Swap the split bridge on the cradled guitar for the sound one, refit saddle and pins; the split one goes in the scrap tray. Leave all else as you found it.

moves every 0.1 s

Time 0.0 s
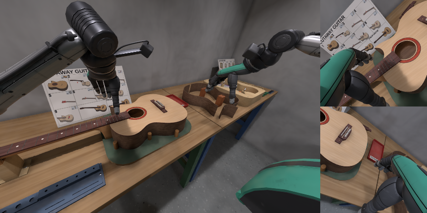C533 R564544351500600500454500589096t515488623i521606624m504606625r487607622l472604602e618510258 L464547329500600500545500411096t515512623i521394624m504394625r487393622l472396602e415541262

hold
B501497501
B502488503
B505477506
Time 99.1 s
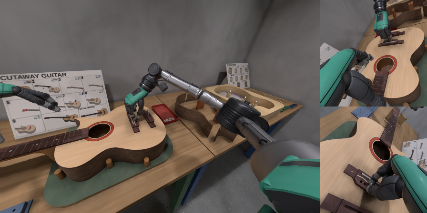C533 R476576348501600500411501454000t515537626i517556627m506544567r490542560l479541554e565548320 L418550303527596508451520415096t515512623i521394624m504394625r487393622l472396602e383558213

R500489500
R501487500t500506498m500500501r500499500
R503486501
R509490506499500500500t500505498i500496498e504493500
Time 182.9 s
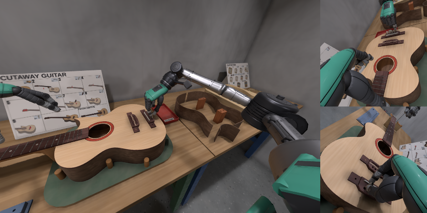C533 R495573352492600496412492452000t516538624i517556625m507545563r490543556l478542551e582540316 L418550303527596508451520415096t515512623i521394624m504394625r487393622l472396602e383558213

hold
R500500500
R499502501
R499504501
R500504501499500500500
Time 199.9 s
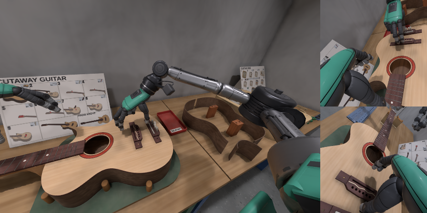C533 R479570329500600500408500460080t515502625i523593625m506599626r490540566l479539559e579537317 L418550303527596508451520415096t515512623i521394624m504394625r487393622l472396602e383558213

R503515502t500511500i500488500m500488500
R502519501t500504500i500495500m500488500
R501519500t500504500i500495500m500490500
R500516500t500509500i500497500m500498500r500500499
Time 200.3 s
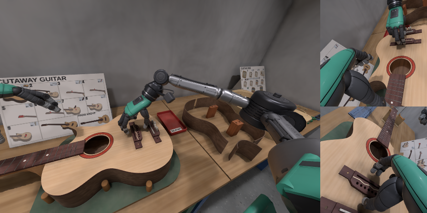C533 R480578330499600499408499460058t515511625i523583625m506584626r490540566l479539559e580540316 L418550303527596508451520415096t515512623i521394624m504394625r487393622l472396602e383558213

R500512500t500501500i500498500m500498500r500501500
R500509500t500505499i500496500m500495499r500500499
Rt500497500i501500500m500498500r500500501
hold
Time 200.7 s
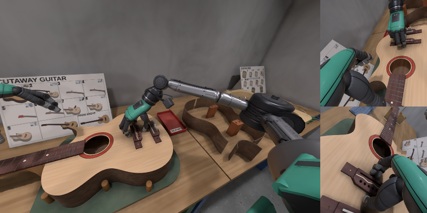C533 R480581330499600499408499460050t515515624i523580625m506580625r490540566l479539559e580541316 L418550303527596508451520415096t515512623i521394624m504394625r487393622l472396602e383558213

Rt500497500
Rt500497500i500501500
R501501500t500502500i500497500m500497500
Rt500508500i500491500m500491500
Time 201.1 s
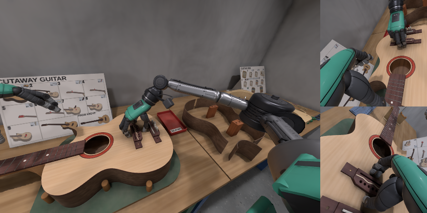C533 R480581330499600499408499460051t515514624i524579625m506580626r490540567l479539559e580541316 L418550303527596508451520415096t515512623i521394624m504394625r487393622l472396602e383558213

Rt500512500i500488500m500488500
Rt500501500i500499500m500498500r500500499
Rt501505499i499499499m500499499r500500498l500500499
Rt501507498i499497499m500498498r500500497l500500497
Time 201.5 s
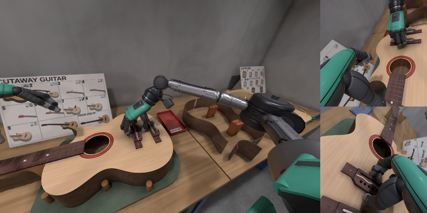C533 R480581330500600499408499460039t515520624i524573625m506574625r490540565l479540559e580541316 L418550303527596508451520415096t515512623i521394624m504394625r487393622l472396602e383558213

Rt501509499i499495500m500495499r500500497
Rr500500497l501500497
Ri500496499r500500497
R500500500t500507499i500495499m500495499r500500497l500501498
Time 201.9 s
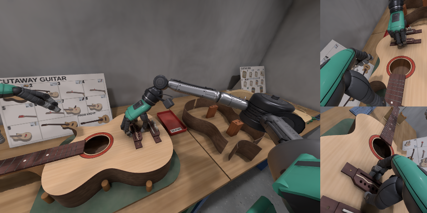C533 R480581330499600499408499460035t515523624i523572625m506572625r490540561l479540555e580541316 L418550303527596508451520415096t515512623i521394624m504394625r487393622l472396602e383558213

R500497500r500500497l500500498
R500492500l500500498
R500485501r500501497l500501498
R500479501
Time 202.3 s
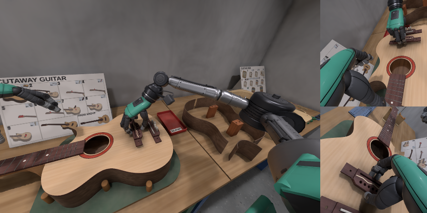C533 R480577330499600499408499460034t515522624i524571625m506572625r490541558l479541553e580540316 L418550303527596508451520415096t515512623i521394624m504394625r487393622l472396602e383558213

R502473502e498489501
R504471504r500501499l500501499e500488500
R510477511500499500500e502491499
R516487519
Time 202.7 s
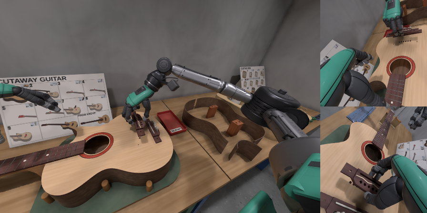C533 R483567333499600499409499460034t515522624i524571625m506572625r490542557l478542551e580536316 L418550303527596508451520415096t515512623i521394624m504394625r487393622l472396602e383558213

R525495528r499501499
R532500535
R535501539
R535501541
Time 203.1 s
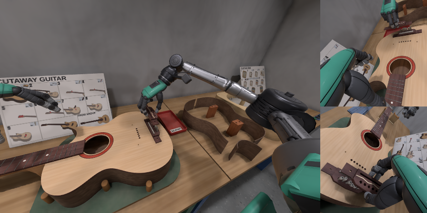C533 R496567348499600499409499460034t515522624i524571625m506572625r490542556l478542551e583537315 L418550303527596508451520415096t515512623i521394624m504394625r487393622l472396602e383558213

R535501541e500498500
R535502541500499499500e497497501
R535501541t501508498r500501499e494498502
R534503540e490500504
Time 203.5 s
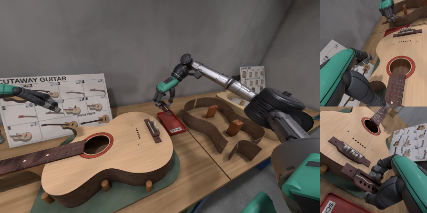C533 R511568365499600499409499459034t515523624i524571625m506572625r490543556l478542551e582537315 L418550303527596508451520415096t515512623i521394624m504394625r487393622l472396602e383558213

R532504537e487499506
R529508533e485499507
R523517526e488503504
R515525518501499499500e490505504
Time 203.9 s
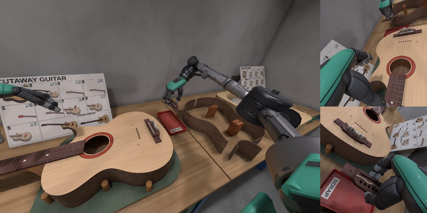C533 R522573378499600499409499459034t515523624i524571625m506572625r490543556l478542551e577537318 L418550303527596508451520415096t515512623i521394624m504394625r487393622l472396602e383558213

R508530509
R503530504
R501523501
R500513500
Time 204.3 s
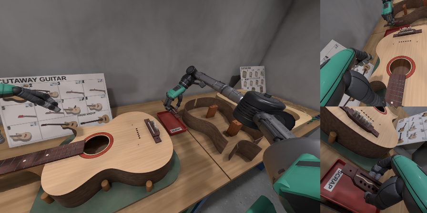C533 R523584380500600499409499458034t515523624i524571625m506572625r490543556l478542551e576540318 L418550303527596508451520415096t515512623i521394624m504394625r487393622l472396602e383558213

R500505499
hold
hold
hold
R500507500500501501500
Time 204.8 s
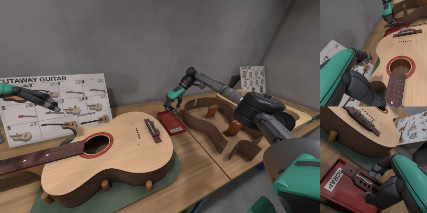C533 R523585380500600499409500458034t515523624i524571625m506572625r490543556l478542551e576541318 L418550303527596508451520415096t515512623i521394624m504394625r487393622l472396602e383558213

R499515499
R499523498500502500500
R499528499
R500531499
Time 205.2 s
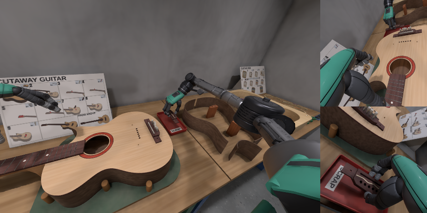C533 R523593379499600499408499460034t515523624i524571625m506572625r490543556l478542551e577545317 L418550303527596508451520415096t515512623i521394624m504394625r487393622l472396602e383558213

R500529499
R500522500
R500516500
R500511500
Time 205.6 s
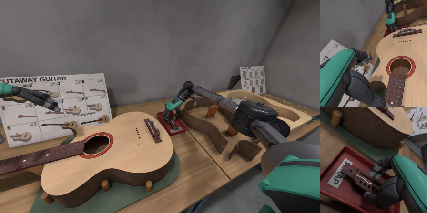C533 R523604379499600499408499460034t515523624i524571625m506572625r490543556l478542551e576549317 L418550303527596508451520415096t515512623i521394624m504394625r487393622l472396602e383558213

R500507500
R500504500
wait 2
Rt501506499i500497499m500497499
Rt500502500i500499500m500499500
Rt500499500i500501500m500501500
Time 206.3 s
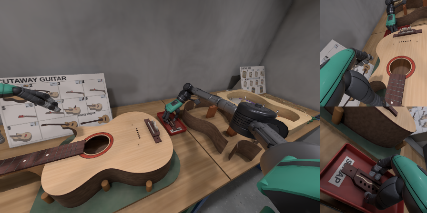C533 R523606380499600499408499460036t515522624i524572625m506572625r490543556l478542551e576549317 L418550303527596508451520415096t515512623i521394624m504394625r487393622l472396602e383558213

Rt500499500i500501500m500501500
Rt500498500i500502500m500502500
Rt500498500i500503500m500503500
Rt500496500i500504500m500504500
Rt500495500
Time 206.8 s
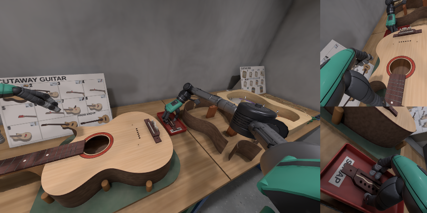C533 R523606379499600499408499460041t515520624i524575625m506576625r490543556l478542551e576549317 L418550303527596508451520415096t515512623i521394624m504394625r487393622l472396602e383558213

hold
Rt500497500
R500499500
R500493500
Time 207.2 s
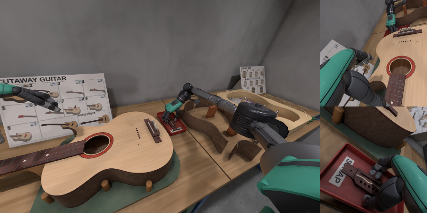C533 R523606379499600499408499460047t515516624i524577625m506577625r490543556l478542551e576549317 L418550303527596508451520415096t515512623i521394624m504394625r487393622l472396602e383558213

R500486500t501500500r500499501l500500501e502491501
R500478500t500501500r500498504l500498503
R500471500l501497504
R500460500t500500501i500501500r500499506l500499504
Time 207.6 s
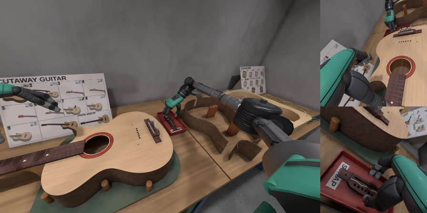C533 R523595380499600499408499460046t515516624i524577625m506577625r490541560l478540555e577546317 L418550303527596508451520415096t515512623i521394624m504394625r487393622l472396602e383558213

R501451499l500500503
R500445499r500500504l500500503
R499446498
R496454493r500500502e501482499
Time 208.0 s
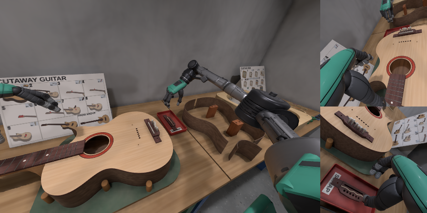C533 R523576379499600500408499460047t515516625i524578625m506577625r490541564l478540558e577539318 L418550303527596508451520415096t515512623i521394624m504394625r487393622l472396602e383558213

R492464486r500500502l501500501
R486476476
R480486466499499500500l501500501
R475495458
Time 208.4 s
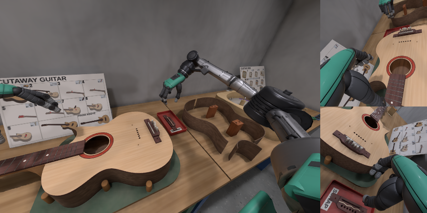C533 R516565368500600499409499459047t515516625i524578625m506577625r490541566l479539559e582536316 L418550303527596508451520415096t515512623i521394624m504394625r487393622l472396602e383558213

R471500453500499501500
R470501451500499501500e515500492
R471501451e512498493
R474501456500499501500
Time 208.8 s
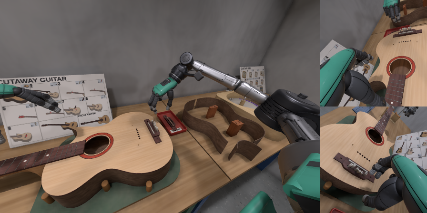C532 R504565348500600500409500458047t515516625i524578625m506577625r490541566l479539559e588536312 L418551303527596508451520415096t515512623i521394624m504394625r487393622l472396602e383558213

R477503462
R483504473499499501500
R489508482499499500500
R495511491
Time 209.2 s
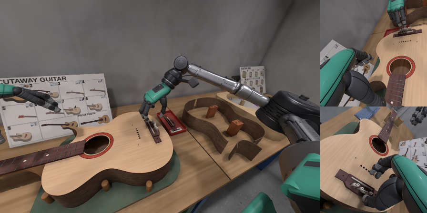C533 R497568337500600500410500457047t515516625i524578625m506577625r490541566l479539559e589537311 L418550303527596508451520415096t515512623i521394624m504394625r487393622l472396602e383558213

R498511496
R500506499
hold
hold
R500500500
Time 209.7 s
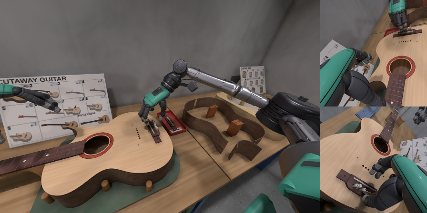C533 R497570337499600500410499457047t515516625i524578625m506577625r490541566l479539559e590538311 L418550303527596508451520415096t515512623i521394624m504394625r487393622l472396602e383558213

R500501500t500497500i500502500m500503500
R500503500i500503500m500504500
R501507500t500497500i500503500
R500513500
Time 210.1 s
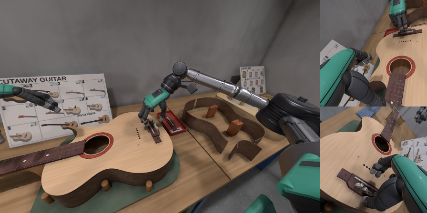C533 R497572337499600499410499457053t515513625i524581625m506581625r490541566l479539559e590538311 L418550303527596508451520415096t515512623i521394624m504394625r487393622l472396602e383558213

R500518500
R500519500
R500517501
R500513500
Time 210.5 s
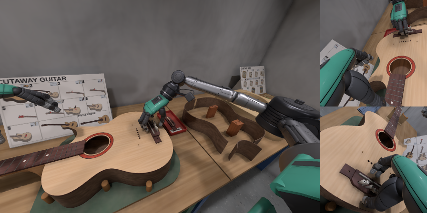C533 R497580337499600499410499457054t515513625i524581625m506581625r490541566l479539559e590541311 L418550303527596508451520415096t515512623i521394624m504394625r487393622l472396602e383558213

R500510500
hold
hold
hold
Rt500503500i500497500m500497500
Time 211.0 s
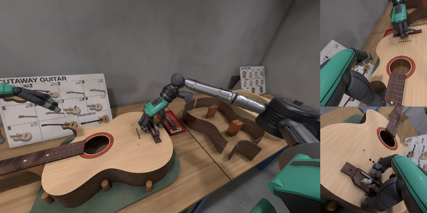C533 R497581337499600500410499457054t515512625i524581625m506581625r490541566l479539559e591541311 L418550303527596508451520415096t515512623i521394624m504394625r487393622l472396602e383558213

Rt500509500i500491500m500492500
Rt500512500i500488500m500488500
R500501499t500512500i500490500m500490500
Rt500505499i499498500m500498500r500500499
